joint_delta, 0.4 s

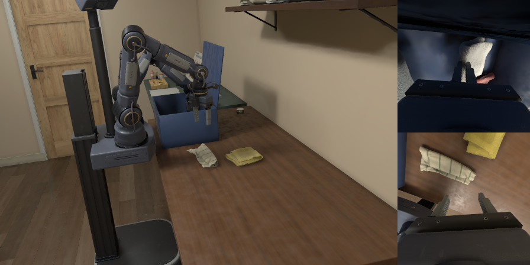R joints -15 12 -18 111 -19 58 -22, 392 -258 223, 0 1 -100, 49 -87 -1, 70. L joints 40 46 24 96 -7 45 -17, 459 244 54, 0 -54 -84, 0 -84 54, 8. Torso joints 545. Base. Camera 73 -1767 711, 18 93 -33, 97 -22 -8

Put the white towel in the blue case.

R500500500500500500500500 L542529514471516524450497
